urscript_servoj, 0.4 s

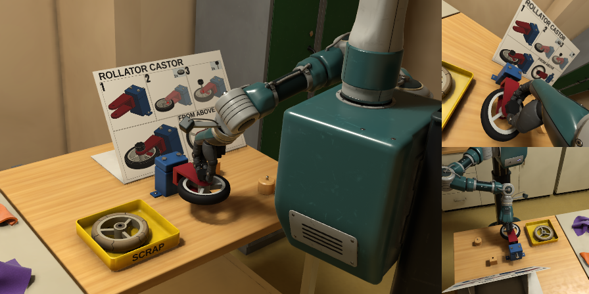R joints 92 56 -109 128 43 -84 107, 476 -187 931, 0 1 -100, 89 -45 0, 24, tips 15 28 124, 23 68 125, 6 65 125, -10 43 56, -22 41 51. Torso joints 712. Base. Camera -225 675 1538, 55 -71 -44, -78 -63 5
servoj([1.5996, 0.9852, -1.9089, 2.2317, 0.7448, -1.4643, 1.8605])
rq_move(190)
set_thumb([0.015, 0.028, 0.124])
set_index([0.023, 0.068, 0.125])
set_middle([0.006, 0.065, 0.125])
set_ring([-0.010, 0.043, 0.056])
set_little([-0.022, 0.041, 0.051])
set_torso([0.712])
set_base([0.000, 0.000, 0.0000])

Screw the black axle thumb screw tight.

servoj([1.5692, 0.7113, -1.8439, 1.9767, 1.1443, -1.8893, 2.6226])
rq_move(231)
set_thumb([0.020, 0.052, 0.116])
set_index([0.021, 0.052, 0.120])
set_middle([0.006, 0.056, 0.121])
set_little([-0.021, 0.041, 0.051])
set_torso([0.713])
set_base([0.000, 0.000, 0.0005])
